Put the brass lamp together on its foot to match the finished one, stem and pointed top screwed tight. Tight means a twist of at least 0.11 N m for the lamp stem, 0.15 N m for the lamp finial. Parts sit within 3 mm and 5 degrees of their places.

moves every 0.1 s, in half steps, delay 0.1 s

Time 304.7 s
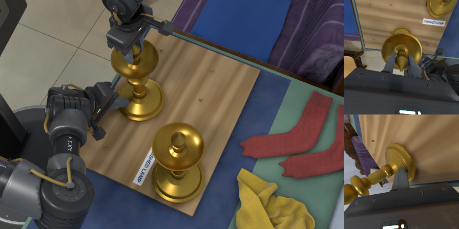C564 R467793408561569539442572463000e447724319 L476744414500600501439501421031e488667472

L502500501500588500500
L502500501499588502500
L502500501499588502500
L502500501499588502500
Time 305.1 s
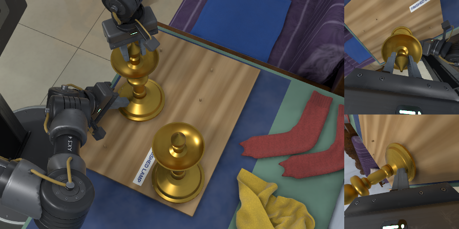C564 R467793408561569539442572462000e447724319 L476744414500600500403500476031e488666472

L502500501500578500500
L502500501500558500500
L502500501500496500500
hold
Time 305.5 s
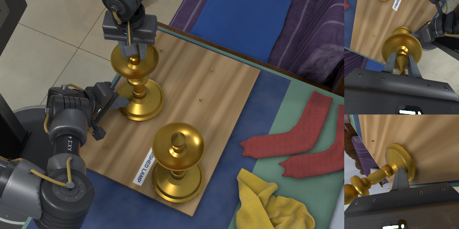C564 R467793408561569539442572462000e447724319 L476744414500600500402500519031e488666472

hold
hold
hold
L502500501500500500517
hold
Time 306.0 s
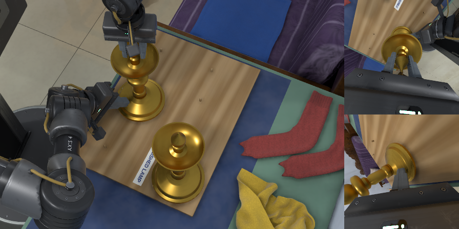C564 R467793408561569539442572462000e447724319 L476744414500600500400500509031e488666472

hold
hold
hold
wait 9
L502502499500490500500
